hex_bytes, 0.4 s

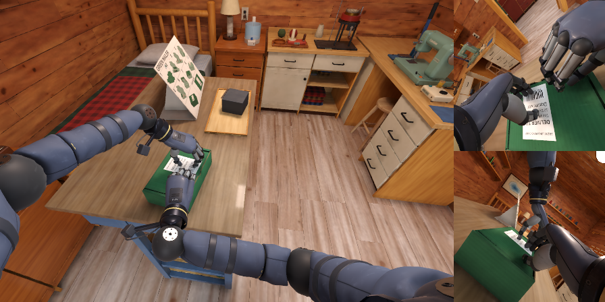R -148 539 376, -2 74 67, -2 -67 74, 13, tips 15 34 124, 21 63 125, 4 63 125, -13 63 122, -28 65 109. L -137 544 467, -3 100 6, -100 -3 -2, 38, tips 15 -20 124, 21 -71 125, 4 -74 125, -12 -75 122, -28 -77 109. Base. Head -12 46. Camera 632, 0 72 70, 100 0 0

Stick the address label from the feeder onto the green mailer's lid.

800800800800800800BBE8017F08018008008008008008008008008008008008006DD8868137F47B87A09818008008008027F2801800800800800800800800800800800800800800800
